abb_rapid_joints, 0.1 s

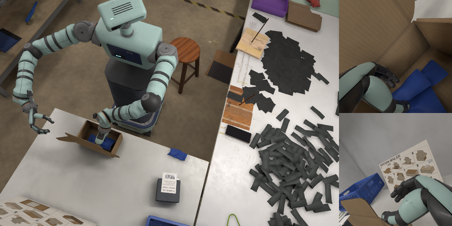R joints 54 66 -34 91 137 -34 36, 620 -181 998, -3 97 -24, 100 3 -1, 31, tips 13 17 104, 18 61 105, 4 61 105. L joints 110 31 -114 94 69 -61 125, 568 16 781, 0 0 -100, -100 3 0, 39, tips 12 -14 104, 18 -66 105, 3 -65 105. Torso joints 174. Base. Camera 819 379 1992, -42 -4 -91, -30 95 10
T_ROB_R: MoveAbsJ [53.6,65.5,-34.0,91.3,136.7,-34.5,36.0], vmax, fine, tool0;
T_ROB_R: g_MoveTo 30.7;
T_ROB_R: Set_thumb [12.8,17.5,104.4];
T_ROB_R: Set_index [17.7,60.7,105.1];
T_ROB_R: Set_middle [3.5,60.8,105.5];
T_ROB_L: MoveAbsJ [109.8,30.5,-114.5,93.6,68.7,-61.2,124.6], vmax, fine, tool0;
T_ROB_L: g_MoveTo 39.1;
T_ROB_L: Set_thumb [12.2,-13.8,104.4];
T_ROB_L: Set_index [17.7,-65.6,104.9];
T_ROB_L: Set_middle [3.4,-65.4,105.2];
Set_torso [174.3];
Set_base [0.0,0.0,0.0];

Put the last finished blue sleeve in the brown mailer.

T_ROB_R: Set_thumb [12.9,18.0,104.5];
T_ROB_R: Set_index [17.7,61.1,105.1];
T_ROB_R: Set_middle [3.5,60.8,105.0];
T_ROB_L: MoveAbsJ [109.6,30.5,-114.5,93.2,68.7,-60.9,124.2], vmax, fine, tool0;
T_ROB_L: g_MoveTo 39.2;
T_ROB_L: Set_thumb [12.3,-13.5,104.4];
T_ROB_L: Set_index [17.7,-65.7,104.9];
T_ROB_L: Set_middle [3.4,-65.6,105.2];
Set_base [0.0,-0.1,0.0];
